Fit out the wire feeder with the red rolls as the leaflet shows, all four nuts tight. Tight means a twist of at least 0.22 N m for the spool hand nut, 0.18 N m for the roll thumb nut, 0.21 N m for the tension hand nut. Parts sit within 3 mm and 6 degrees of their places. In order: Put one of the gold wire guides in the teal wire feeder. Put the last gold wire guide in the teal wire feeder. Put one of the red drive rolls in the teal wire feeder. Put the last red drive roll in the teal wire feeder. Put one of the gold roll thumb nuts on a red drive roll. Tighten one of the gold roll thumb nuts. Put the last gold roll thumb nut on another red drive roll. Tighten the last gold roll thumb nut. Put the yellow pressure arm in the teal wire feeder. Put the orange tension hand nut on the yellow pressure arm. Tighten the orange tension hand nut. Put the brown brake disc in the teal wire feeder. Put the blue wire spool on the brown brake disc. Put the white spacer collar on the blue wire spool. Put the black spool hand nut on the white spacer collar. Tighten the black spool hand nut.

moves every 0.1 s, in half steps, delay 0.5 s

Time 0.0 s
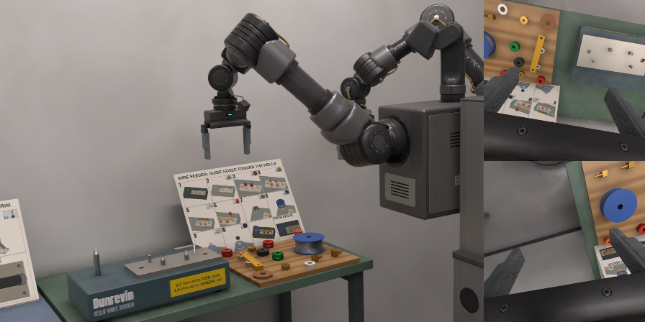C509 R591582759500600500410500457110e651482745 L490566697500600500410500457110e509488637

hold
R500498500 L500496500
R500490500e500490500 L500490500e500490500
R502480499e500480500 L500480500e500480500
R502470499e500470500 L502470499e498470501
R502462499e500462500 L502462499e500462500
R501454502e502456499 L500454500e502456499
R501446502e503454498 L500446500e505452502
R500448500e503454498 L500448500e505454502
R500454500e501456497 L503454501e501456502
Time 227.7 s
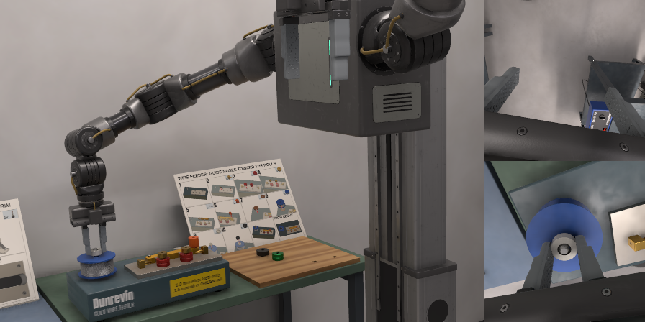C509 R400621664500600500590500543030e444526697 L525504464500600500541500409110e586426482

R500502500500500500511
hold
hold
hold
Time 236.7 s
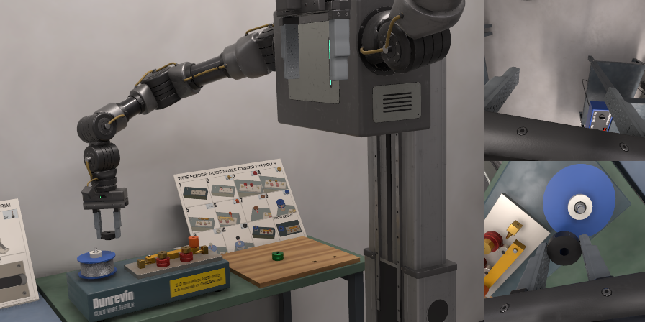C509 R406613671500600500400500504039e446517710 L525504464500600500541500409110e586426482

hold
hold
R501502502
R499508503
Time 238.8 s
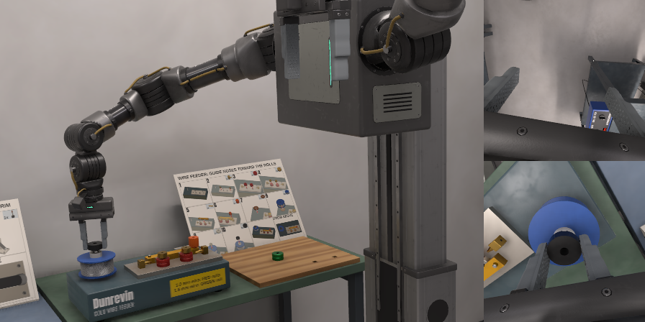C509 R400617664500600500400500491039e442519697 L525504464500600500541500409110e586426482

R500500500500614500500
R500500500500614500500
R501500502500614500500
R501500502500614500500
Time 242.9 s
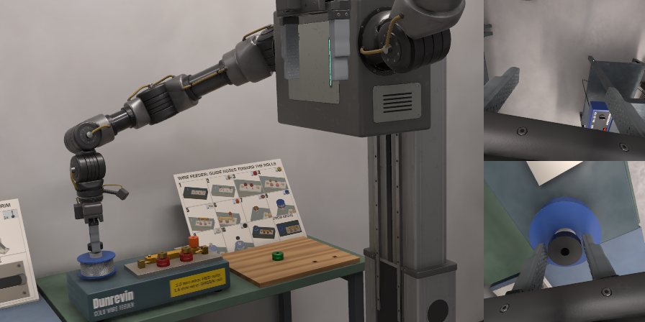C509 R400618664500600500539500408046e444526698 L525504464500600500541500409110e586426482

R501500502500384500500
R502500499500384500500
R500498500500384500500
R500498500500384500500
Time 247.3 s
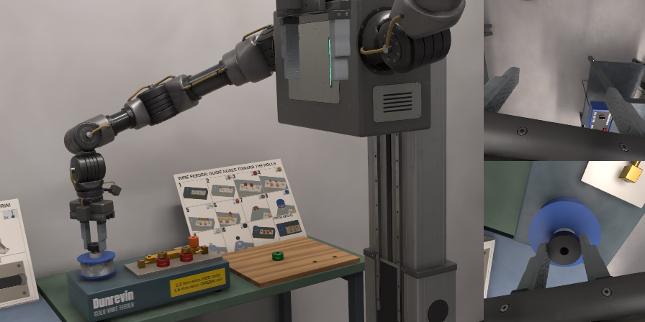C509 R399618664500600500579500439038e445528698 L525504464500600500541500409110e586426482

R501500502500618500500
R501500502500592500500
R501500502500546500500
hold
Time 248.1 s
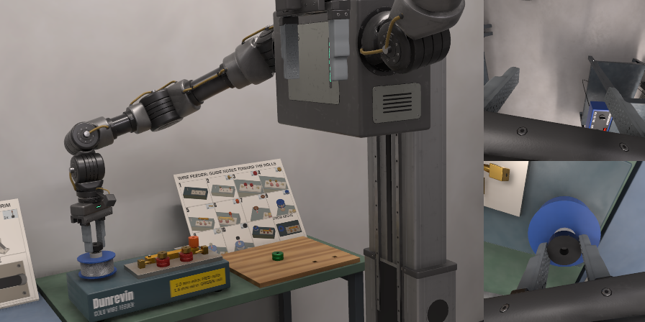C509 R399618664500600500448500414038e446531697 L525504464500600500541500409110e586426482

R501500502500498500508
hold
hold
R499500498500492500500
R499500498500454500500
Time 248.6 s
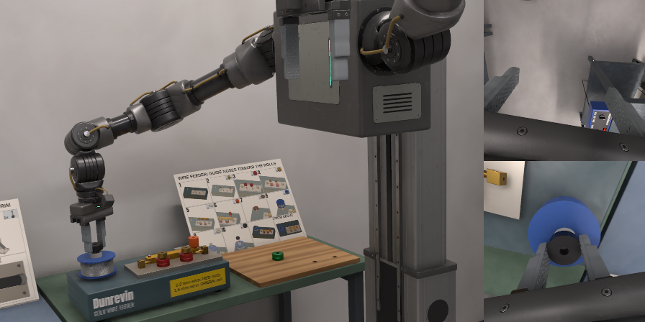C509 R399618664500600500446500416038e446531697 L525504464500600500541500409110e586426482

R501500497500412500500e495482503
R502498499500386500500
R500498500500384500500
R498500501500382500500
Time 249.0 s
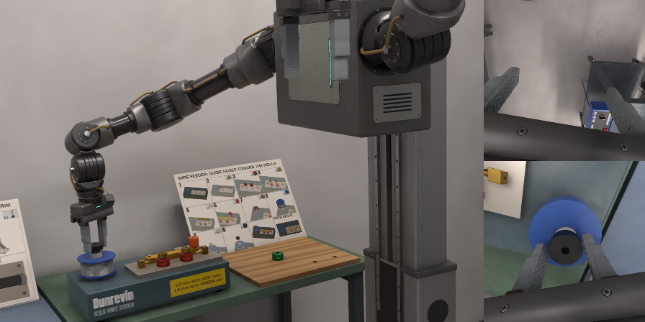C509 R400618665500600500447500415046e446531697 L525504464500600500541500409110e586426482

R501500502500384500500
R500500500500382500500
R500500500500384500500
R500498500499384498500e492476498
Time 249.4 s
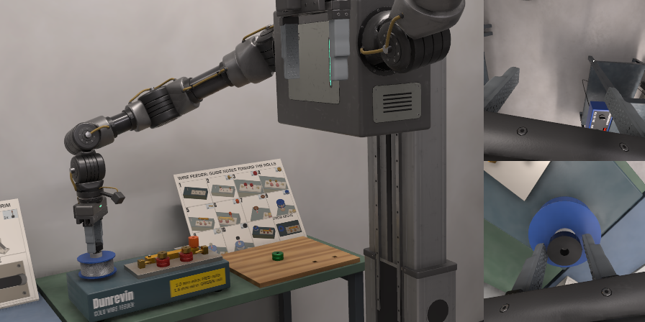C509 R400618664500600500497500400046e445528698 L525504464500600500541500409110e586426482

R500498500500382500500
R500498500500384500500
R502500499500384500500
R500500500500382500500
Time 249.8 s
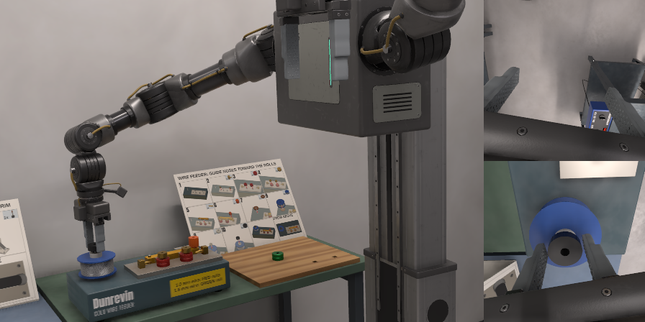C509 R400618665500600500573500432046e444525698 L525504464500600500541500409110e586426482

R500500500498382501500
R500500500500384500500e493476495
R500500500500384500500
R500500500500384500500
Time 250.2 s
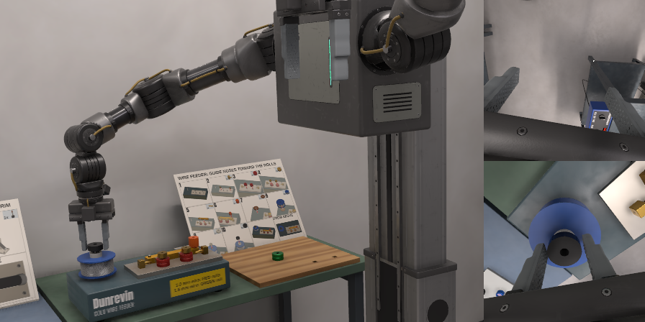C509 R400618664500600500600500509046e442521697 L525504464500600500541500409110e586426482

R500500500500384500500
R500498500498382501500
R500498500498382501500
R501500502500384500500e491474489
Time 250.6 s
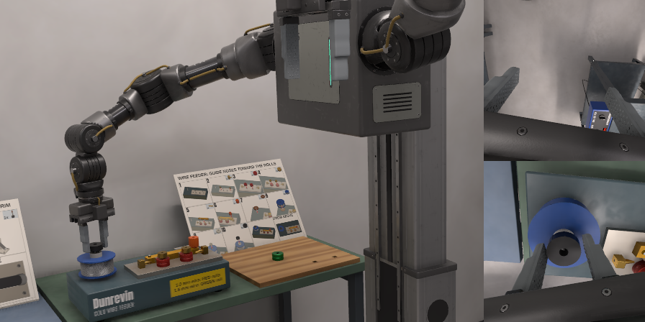C509 R400618665500600500559500581046e441517696 L525504464500600500541500409110e586426482

R502500499500384500500
R500500500500384500500
R500498500500384500500e496488493
R500500500500382500500e502496499
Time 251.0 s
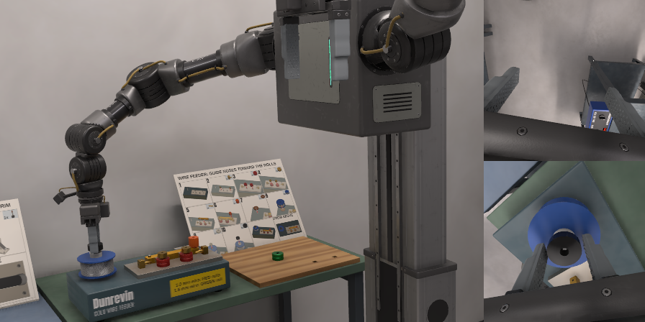C509 R400618664500600500478500598046e439513695 L525504464500600500541500409110e586426482

R500500500500390500460
R500500500500430500460
R500498500500472500460
R502498499500496500461
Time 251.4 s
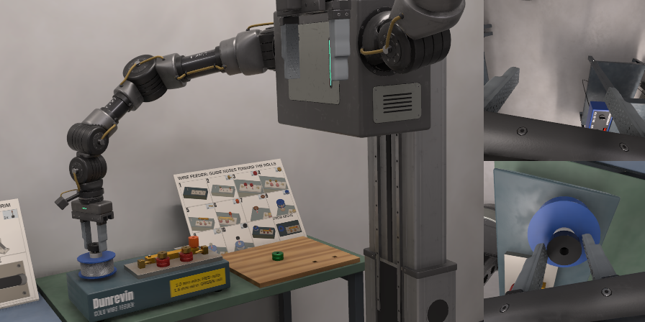C509 R400618664500600500408500540046e437508692 L525504464500600500541500409110e586426482

R502498499500508500500
R502500499500548500500
R502500499500592500500
R502500499500612500500
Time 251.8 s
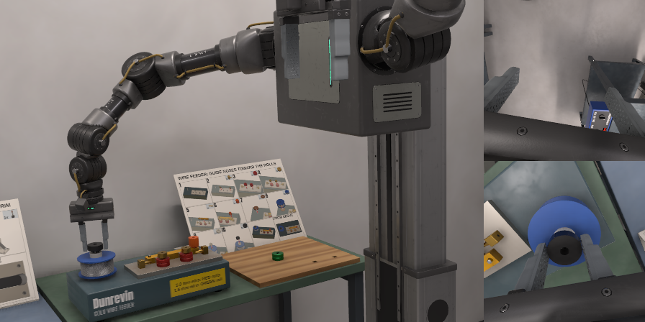C509 R399618665500600500402500479040e437507691 L525504464500600500541500409110e586426482

R500500500500618500500
R500500500500618500500
R500500500500618500500
R500500500500618500500
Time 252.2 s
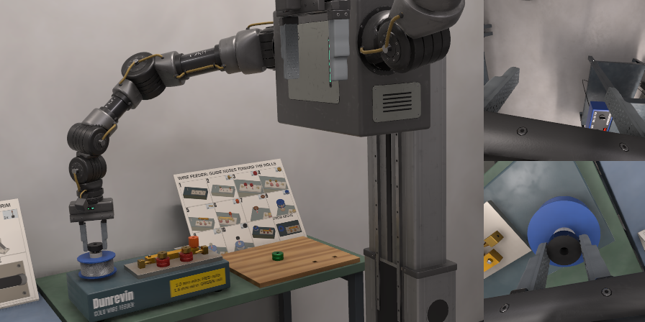C509 R399618665500600500400500491039e437507692 L525504464500600500541500409110e586426482

R498500501500616500500
R498500501500616500500
R498500501500618500500
R498498501500618500500
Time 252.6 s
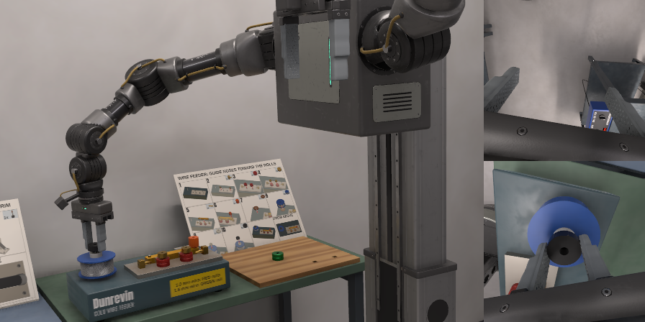C509 R400618664500600500426500567039e439512694 L525504464500600500541500409110e586426482

R498498501500618500500
R498498501500618500500
R499498503500618500500
R499498503500618500500e504512503
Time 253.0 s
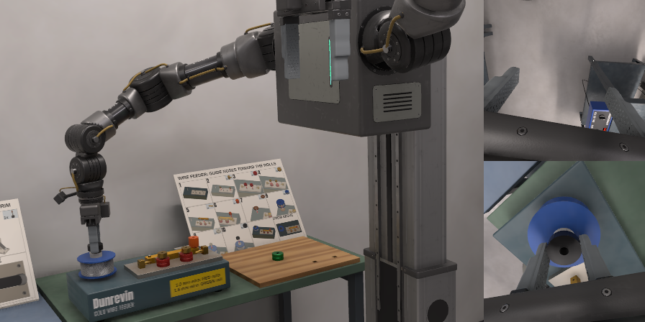C509 R400618664500600500501500600039e441517696 L525504464500600500541500409110e586426482

R499498503500616500500
R499498503500616500500
R499498503500618500500
R499498503500618500500
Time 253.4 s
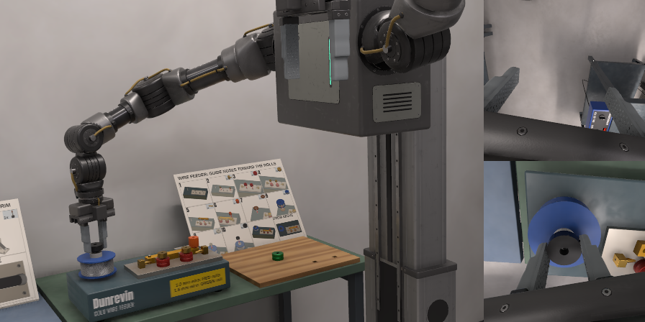C509 R400618664500600500575500566039e442521697 L525504464500600500541500409110e586426482

R499498503500616500500
R502498503500616500500
R502498503500616500500e501510497
R502498503499616498500e499500498
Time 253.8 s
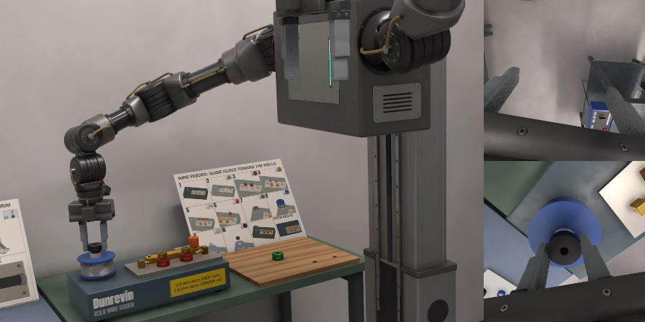C509 R400618664500600500599500487039e444525698 L525504464500600500541500409110e586426482

R501498502499616498500
R501498502500618500500
R501498502500610500500
R501498502500570500500
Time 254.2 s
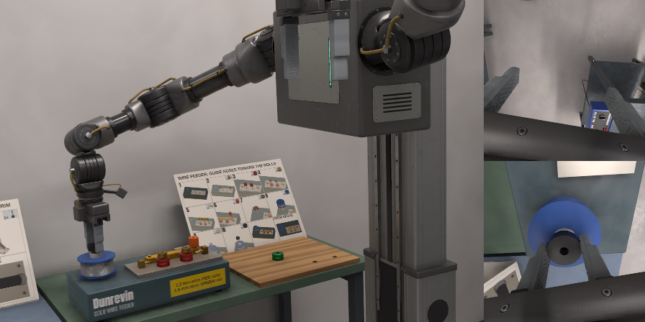C509 R399618664500600500555500417039e445529698 L525504464500600500541500409110e586426482

R501498502500526500500
hold
hold
R501498502500498500510
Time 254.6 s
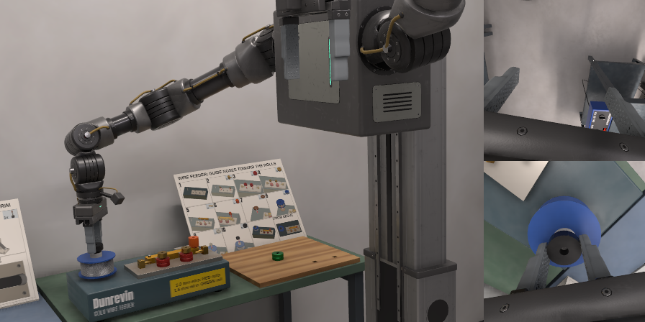C509 R399618664500600500475500403039e446531697 L525504464500600500541500409110e586426482

R501498502500498500507
hold
R502500499
R502500499500492500500
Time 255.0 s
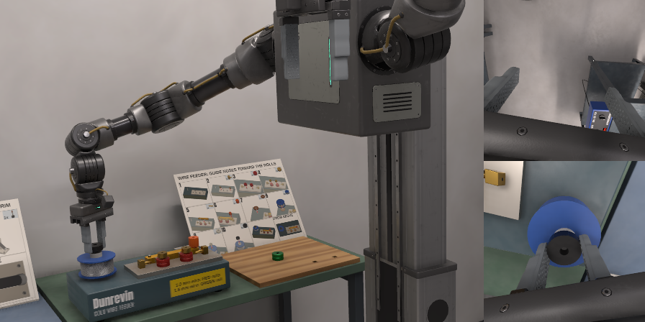C509 R399618664500600500446500416039e447532697 L525504464500600500541500409110e586426482

R501500497500454500500
R499500498500410500500e489476501
R500500500500388500500
R501498502500384500500e488472502
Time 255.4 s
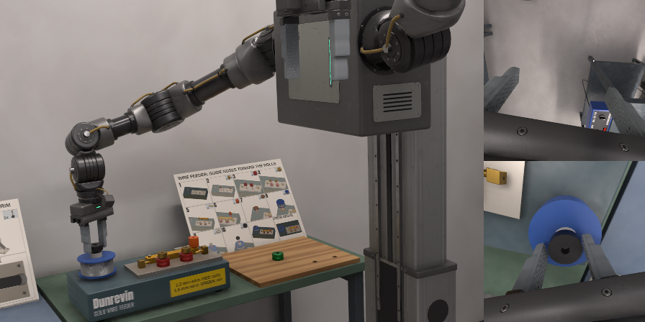C509 R400618665500600500446500416046e447532697 L525504464500600500541500409110e586426482

R501500502499384498500
R500498500500384500500
R500500500500384500500
R500500500500384500500
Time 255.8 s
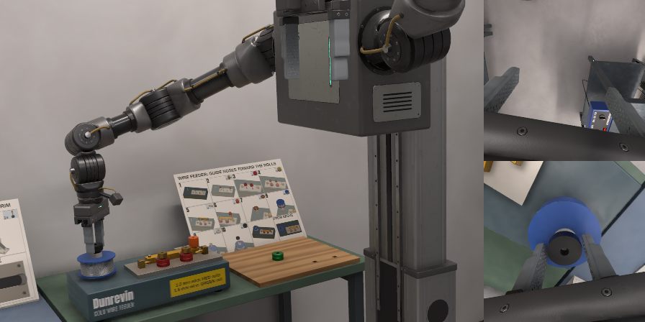C509 R399618664500600500497500400046e445528697 L525504464500600500541500409110e586426482

R500500500500382500500
R500500500500382500500
R500498500500382500500
R499498498498382501500
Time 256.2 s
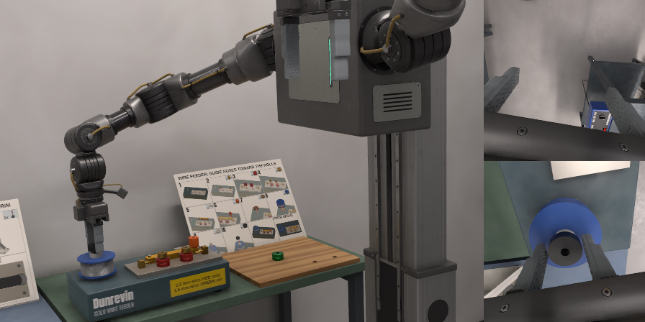C509 R400618664500600500564500423046e444525698 L525504464500600500541500409110e586426482

R500500500500384500500
R500500500500384500500
R502500499500382500500
R500500500498382501500
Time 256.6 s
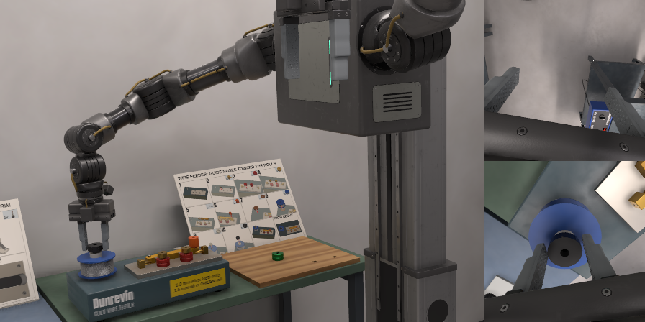C509 R400618664500600500600500509046e442521697 L525504464500600500541500409110e586426482

R500500500500384500500e491474491
R500498500500384500500
R500498500500384500500
R501500502500382500500
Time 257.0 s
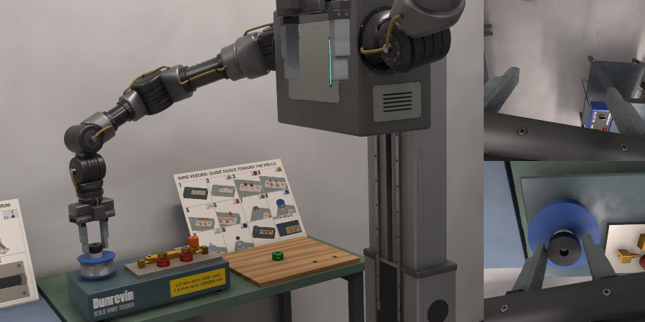C509 R399618664500600500560500580046e441517696 L525504464500600500541500409110e586426482

R500500500498384501500
R500500500498384501500
R502500499500384500500
R500500500500382500500e494488490
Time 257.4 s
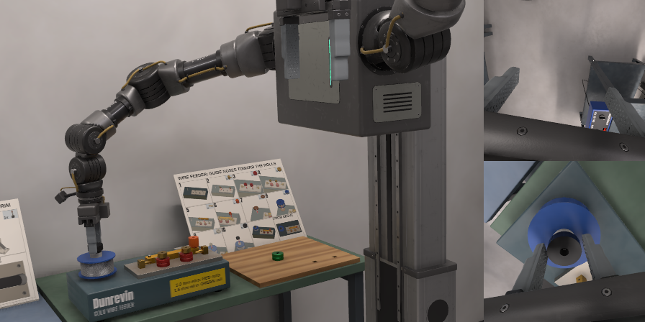C509 R399618664500600500479500598046e439513694 L525504464500600500541500409110e586426482

R500498500500384500500
R501500502500392500460e501498502
R500498500498430501460
R500500500500472500460
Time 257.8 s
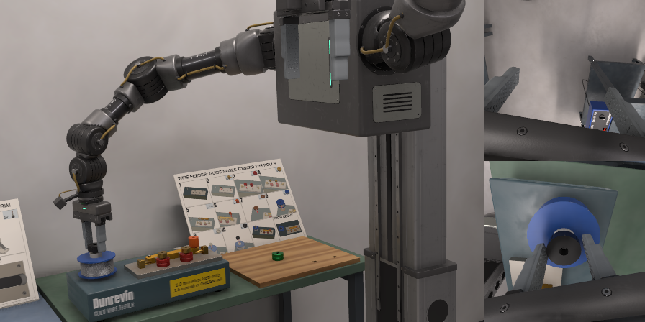C509 R400619664500600500413500550046e438509692 L525504464500600500541500409110e586426482

R500500500500494500460
R500500500500508500500
R500500500500548500500
R500500500500590500500
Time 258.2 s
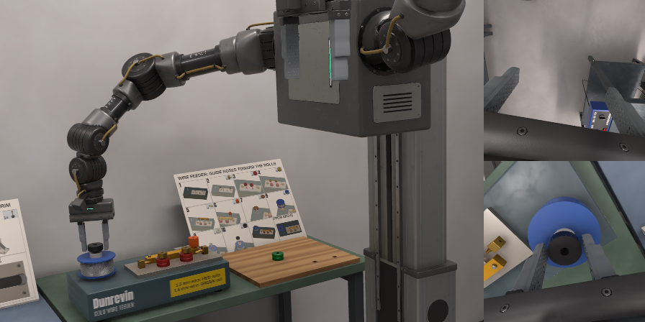C509 R400618664500600500401500484046e437507692 L525504464500600500541500409110e586426482

R500500500500614500500
R500500500500618500500
R500500500500618500500
R500500500500618500500
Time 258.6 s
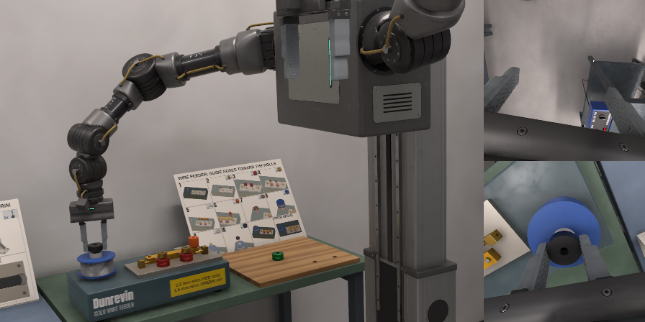C509 R399618664500600500401500484039e437508692 L525504464500600500541500409110e586426482

R500500500500618500500
R500500500500618500500
R498500501500618500500
R498500501500618500500
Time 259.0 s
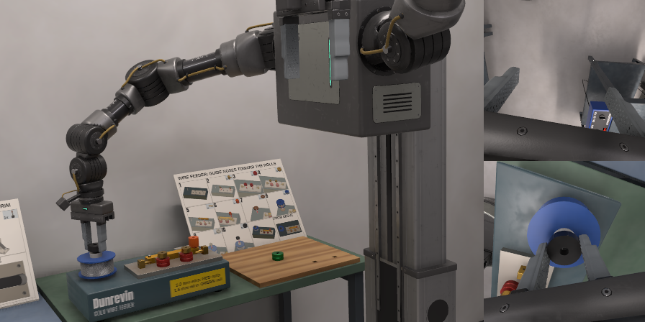C509 R400618664500600500420500559038e439512694 L525504464500600500541500409110e586426482

R498500501500616500500
R498500501500618500500
R499500503500618500500
R499500503500618500500
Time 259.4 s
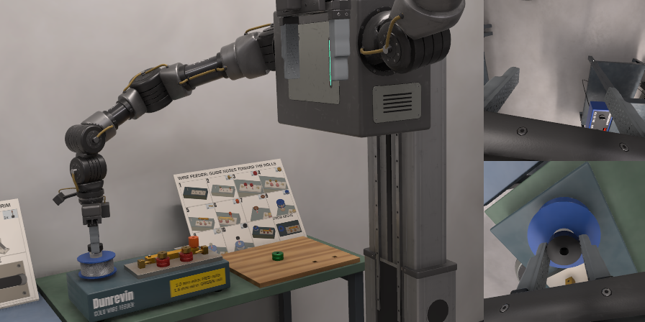C509 R400618664500600500492500600038e441517696 L525504464500600500541500409110e586426482

R499500503500618500500e505512502
R499500503500616500500
R499500503500616500500
R499500503500618500500
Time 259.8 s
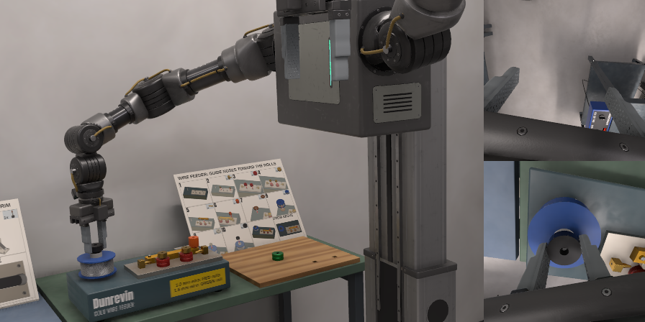C509 R400619664500600500569500572038e442521697 L525504464500600500541500409110e586426482

R499500503500618500500
R501500502500618500500
R501500502500618500500
R501500502500618500500e502504499
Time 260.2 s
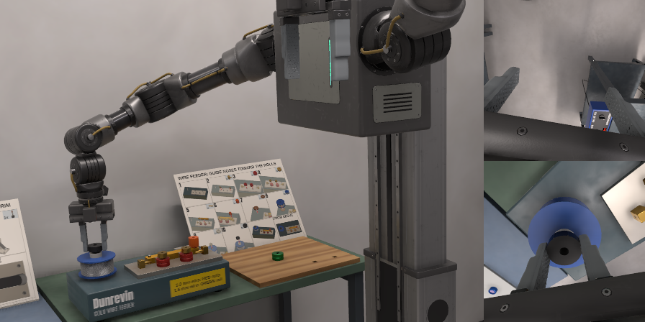C509 R400619664500600500600500496038e444525697 L525504464500600500541500409110e586426482

R501500502500616500500
R501500502500616500500e498498501
R501500502500618500500
R501500502500610500500
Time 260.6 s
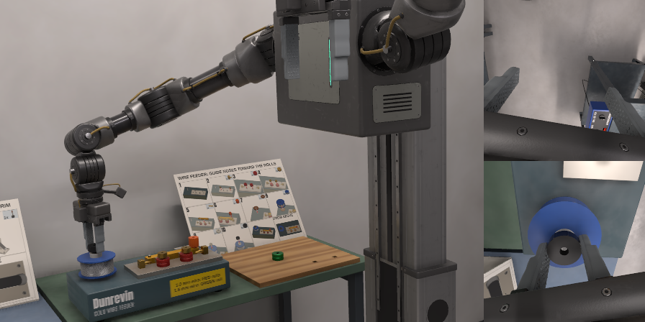C509 R399619664500600500562500422038e445529697 L525504464500600500541500409110e586426482

R501500502500570500500
R501500502500526500500
R501500502500504500500
hold
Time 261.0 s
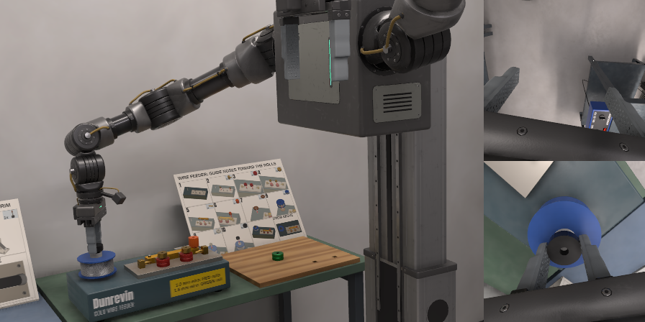C509 R399619664500600500483500401038e446530697 L525504464500600500541500409110e586426482

hold
R501500502500500500510
R501500502500500500508
hold
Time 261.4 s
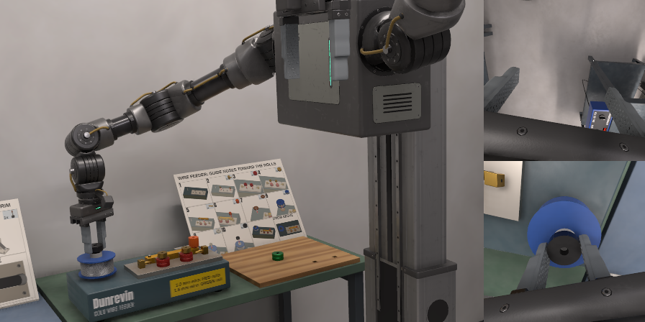C509 R399619664500600500444500417039e446531697 L525504464500600500541500409110e586426482

hold
R501498497500474500500
R501498497500428500500
R499500498500394500500e495480503
R500500500500384500500
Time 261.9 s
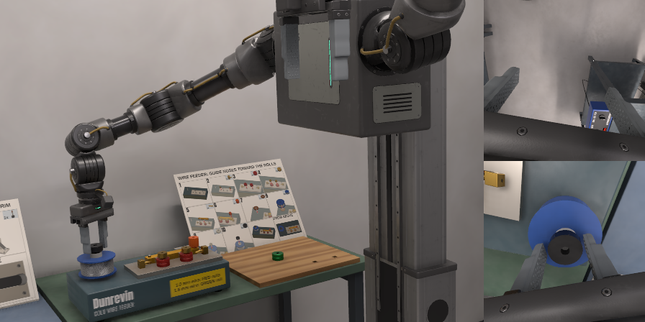C509 R400619665500600500444500417047e446531697 L525504464500600500541500409110e586426482

R500498500500382500500
R501500502500380500500
R500500500500382500500
R500500500500382500500
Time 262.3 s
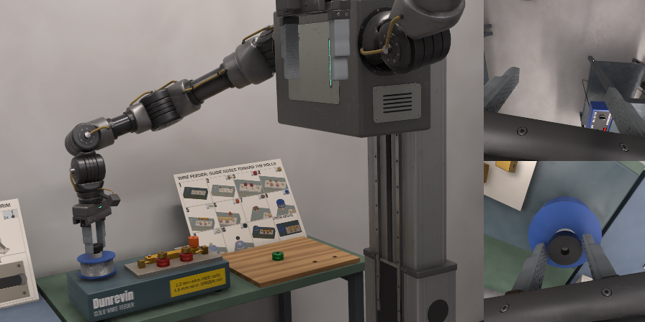C509 R400619664500600500484500401047e446530697 L525504464500600500541500409110e586426482

R500498500500382500500e490476499
R501498502500382500500
R500500500500384500500
R500500500500384500500
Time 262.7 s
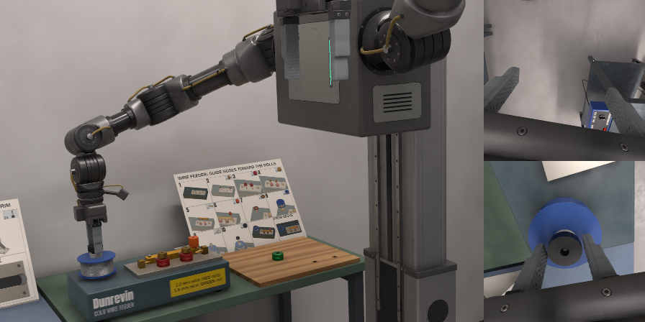C509 R400619664500600500556500417047e445527698 L525504464500600500541500409110e586426482

R499500498500380500500
R500500500500382500500
R500500500500382500500
R500500500500382500500e492474493
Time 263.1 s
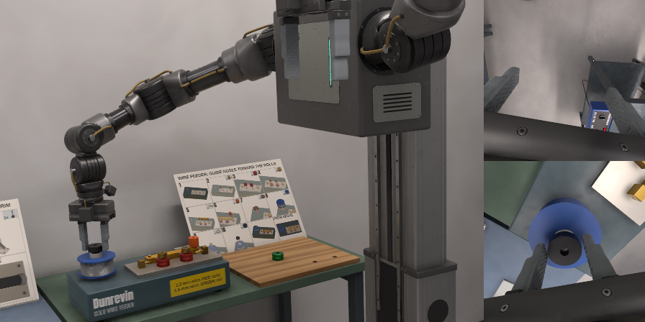C509 R400619664500600500599500488047e443522697 L525504464500600500541500409110e586426482

R500498500500380500500
R500498500500382500500
R500500500498382501500
R502500499498382501500
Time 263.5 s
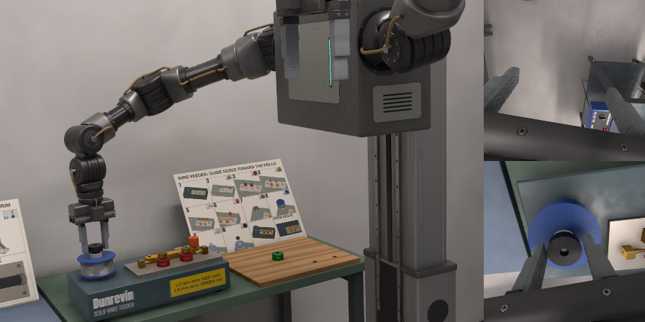C509 R400619664500600500574500567047e441519696 L525504464500600500541500409110e586426482

R501498502500382500500
R500500500500382500500
R500500500500408500460
R500500500500452500460
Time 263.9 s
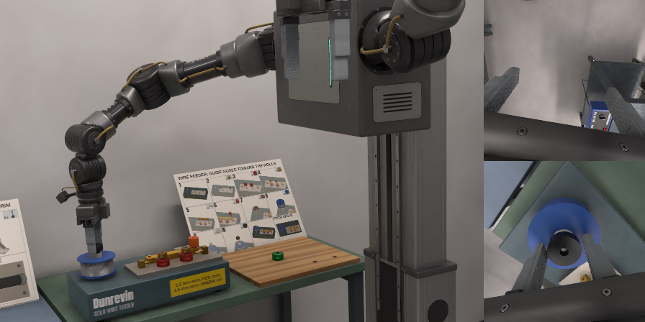C509 R400619664500600500498500600047e440514695 L525504464500600500541500409110e586426482

R501500502500486500460
hold
hold
hold
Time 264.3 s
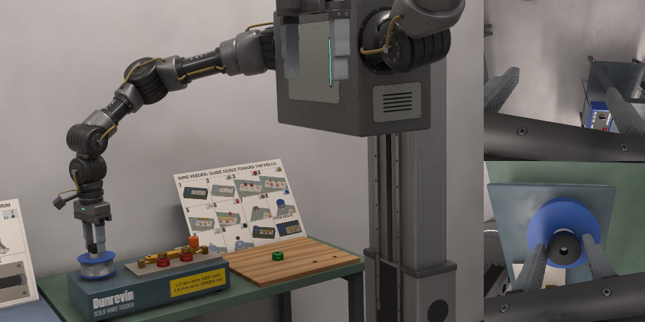C509 R400619664500600500424500565047e438510693 L525504464500600500541500409110e586426482

hold
R500498500500502500490
R500500500500526500490e499498498
R500500500500572500490
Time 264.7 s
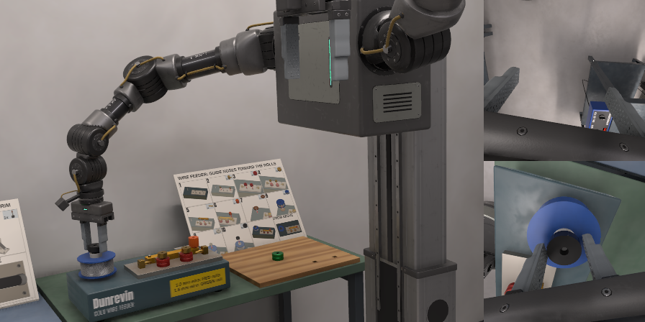C509 R400619664500600500417500555047e438509693 L525504464500600500541500409110e586426482

R500500500500606500500
R500500500500616500500
R498500501500618500500
R498500501500618500500
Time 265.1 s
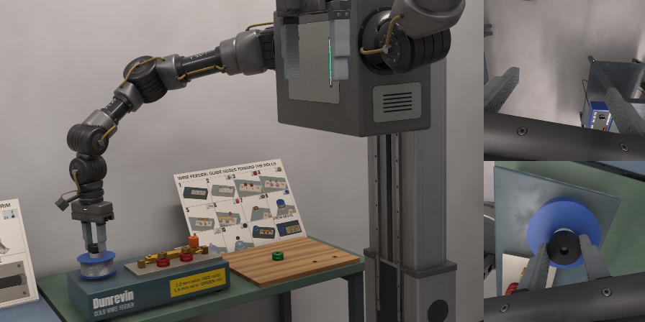C509 R400619664500600500421500561038e438509693 L525504464500600500541500409110e586426482

R498500501500620500500
R498500501500618500500
R498500501500618500500
R499500503500618500500e505514504
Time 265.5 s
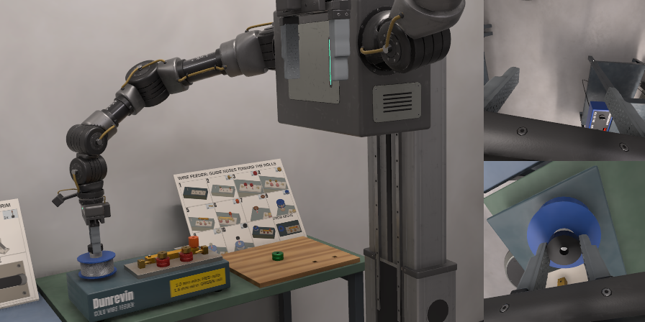C509 R400619664500600500477500597038e439512694 L525504464500600500541500409110e586426482

R499500503500618500500
R499500503502618499500
R499498503502620499500
R499498503499620498500
